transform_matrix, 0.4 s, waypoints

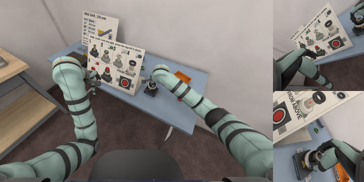R 549 -103 945, 1 -1 -100, 100 -3 1, 36, tips 13 14 105, 19 63 106, 3 63 105. L 432 194 1064, 0 0 -100, -100 0 0, 81, tips 13 10 103, 18 -89 104, 3 -90 105. Base. Head 0 50. Camera 90 0 1464, 61 0 -79, 0 -100 0
right matrix: 0.027 1.000 0.006 0.549 1.000 -0.027 -0.006 -0.103 -0.006 0.006 -1.000 0.945; gripper: 0.036; thumb: 0.013 0.014 0.105; index: 0.019 0.063 0.106; middle: 0.003 0.063 0.105
left matrix: 0.000 -1.000 -0.002 0.432 -1.000 0.000 0.000 0.194 0.000 0.002 -1.000 1.064; gripper: 0.081; thumb: 0.013 0.010 0.103; index: 0.018 -0.089 0.104; middle: 0.003 -0.090 0.105
base: 0.000 0.000 0.000
head: -0.002 0.873

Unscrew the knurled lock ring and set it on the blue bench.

right matrix: -0.689 0.724 -0.003 0.548 0.724 0.689 0.004 -0.104 0.005 0.001 -1.000 0.945; gripper: 0.022; thumb: 0.014 0.035 0.100; index: 0.018 0.048 0.102; middle: 0.003 0.055 0.103
left matrix: 0.000 -1.000 -0.002 0.432 -1.000 0.000 0.000 0.193 0.000 0.002 -1.000 1.064
